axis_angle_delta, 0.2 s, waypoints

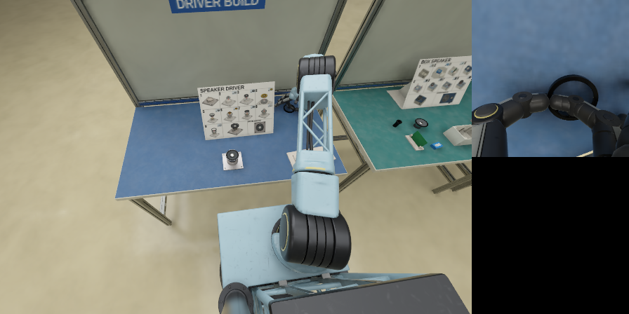R 882 -318 8, 0 0 -100, 59 81 0, 0, tips 0 -14 158, 30 121 160, 0 9 160, -30 119 162. Base. Camera 8 194 917, 52 -7 -85, -13 -99 0

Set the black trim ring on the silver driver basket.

position: -0.2 0.0 1.1; thumb: 0.0 0.3 -0.2; index: 0.0 -0.8 0.6; middle: 0.0 -0.3 -0.1; ring: 0.0 -0.8 0.6
base: 0.0 0.0 0.0
